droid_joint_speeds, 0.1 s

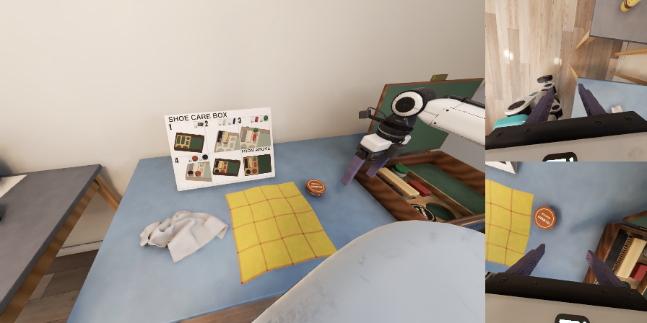R joints 94 111 -90 104 90 -92 6, 263 -592 126, 4 1 -100, -22 -98 -1, 106. L joints 138 79 -124 135 -75 94 -42, 302 314 182, 0 0 -100, 100 -9 0, 61. Torso joints 365. Base. Head -32 40. Camera 142 -45 524, 65 -41 -64, -53 -85 0

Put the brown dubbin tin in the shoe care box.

[-0.12, -0.39, -0.10, 0.05, -0.07, 0.16, 0.64, 0.17, 0.00, 0.00, 0.00, 0.00, 0.00, 0.00, 0.00, 0.52, 0.000, 0.000, 0.000, 0.00, 0.00, 0.00]
